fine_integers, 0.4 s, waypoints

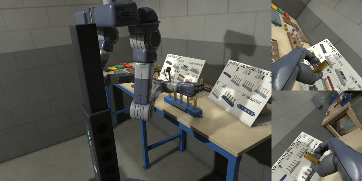R 459 -155 201, 99 -2 -12, -2 -100 0, 14, tips 15 31 124, 23 60 125, 6 61 125, -10 43 55, -22 42 50. L 469 271 203, 96 -26 -12, -26 -96 -2, 13, tips 16 -33 124, 24 -61 126, 6 -61 125, -10 -43 56, -22 -42 51. Base. Camera -339 -909 595, 42 83 -35, 87 -48 -8
45865,-15491,20105,23375,-331,20787,1444,1484,3090,12381,2336,6005,12521,641,6063,12509,-1047,4319,5542,-2211,4216,5047,46918,27077,20251,22162,-3169,19646,1297,1627,-3264,12449,2425,-6061,12573,650,-6062,12482,-987,-4283,5569,-2170,-4168,5123,0,0,0

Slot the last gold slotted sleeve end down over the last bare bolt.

45189,-7079,18120,23302,-490,20792,20,1621,3988,12160,2201,5513,12423,599,5694,12299,-1070,4344,5524,-2166,4216,5035,46933,27089,20252,22157,-3177,19654,0,1734,-4276,12152,2283,-5612,12372,613,-5507,12246,-1005,-4218,5587,-2103,-4081,5212,4,0,0
